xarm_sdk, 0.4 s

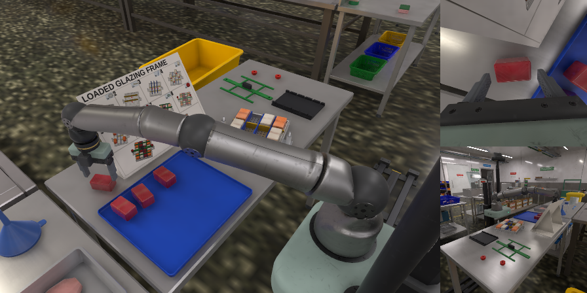R 717 266 57, -1 0 -100, -88 -47 1, 83. Base. Camera -8 547 749, 48 -58 -65, -78 -63 -1
arm.set_servo_cartesian([717.4, 265.7, 57.0, 179.6, 0.0, -61.7])
arm.set_gripper_position(644)
base.move(0.0, 0.0, 0.0)

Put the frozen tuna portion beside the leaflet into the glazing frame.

arm.set_servo_cartesian([718.0, 264.6, 39.0, 179.8, 0.0, -61.7])
